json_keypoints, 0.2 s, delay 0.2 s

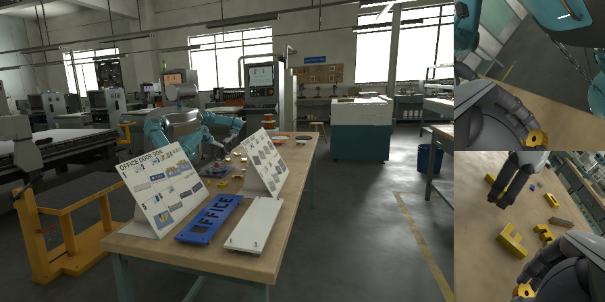R 404 19 44, 0 0 -100, 55 83 0, 16, tips 15 30 124, 22 60 125, 4 63 125. L 364 184 44, 0 0 -100, 19 98 0, 17, tips 15 -31 124, 21 -64 125, 4 -62 124. Base. Camera 1495 -1387 518, -57 79 -23, 82 57 -6
{"right": {"points": [404.4, 19.2, 164.4, 394.5, 4.2, 44.4, 414.4, 34.2, 44.4], "thumb": [15.4, 30.4, 124.0], "index": [21.7, 59.8, 125.0], "middle": [3.6, 63.1, 125.0]}, "left": {"points": [364.1, 183.7, 164.4, 367.6, 201.8, 44.4, 360.6, 165.8, 44.4], "thumb": [15.0, -31.1, 123.6], "index": [21.0, -63.7, 125.4], "middle": [3.8, -61.7, 124.4]}, "base": [0.0, 0.0, 0.000]}

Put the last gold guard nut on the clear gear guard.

{"right": {"points": [414.8, -6.7, 209.3, 411.4, -16.2, 89.3, 418.7, 3.2, 89.4], "thumb": [16.4, 41.6, 121.0], "index": [20.7, 52.7, 122.5], "middle": [4.1, 57.4, 122.9]}, "left": {"points": [388.9, 176.6, 196.5, 387.5, 186.8, 76.4, 390.5, 165.3, 76.5], "thumb": [17.0, -45.8, 119.3], "index": [20.5, -51.2, 121.9], "middle": [4.5, -57.9, 123.2]}, "base": [0.1, 0.0, 0.000]}
